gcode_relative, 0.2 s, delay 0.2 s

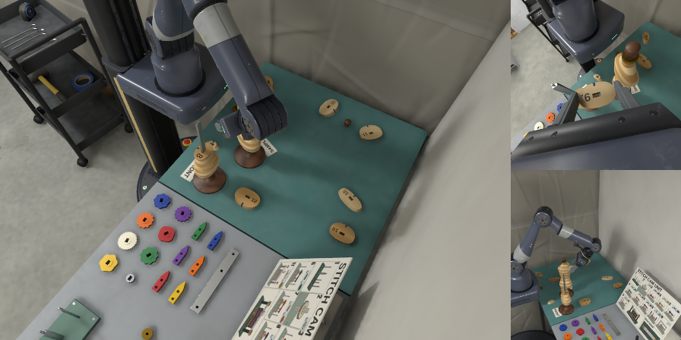R 367 -135 284, -60 30 -74, 45 89 0, 66. Base. Camera 727 -592 986, -28 44 -85, 84 55 1

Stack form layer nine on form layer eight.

G91 G1 X-22.9 Y-21.2 Z8.9 A0.3 B1.8 C8.9 S60.6
